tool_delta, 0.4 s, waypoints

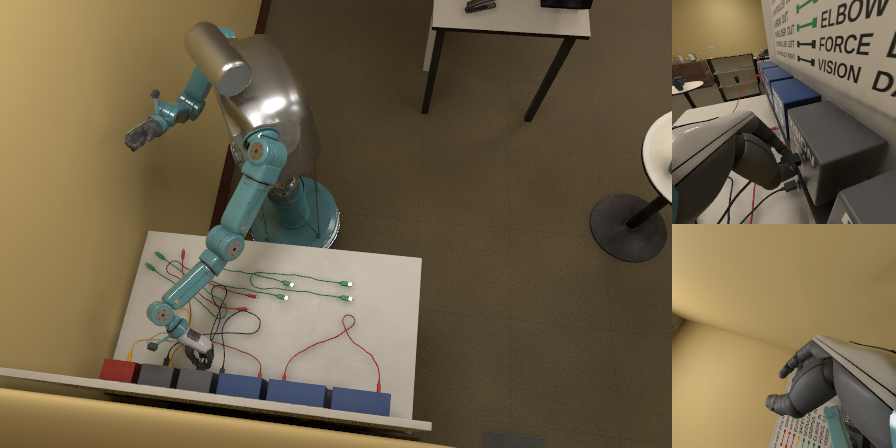R -619 1255 782, 44 -58 -69, -84 0 -54, 17, tips 15 24 125, 15 70 125, 7 43 74. L -483 1610 194, -4 82 -57, -100 0 6, 1, tips 14 -35 123, 16 -59 125, 7 -44 66. Base. Camera 1781, -4 92 38, 100 4 0

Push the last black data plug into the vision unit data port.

R499502500500500500501t500500500i500500500m500500500 L511503505499501500499t505470486i507533482m500500497
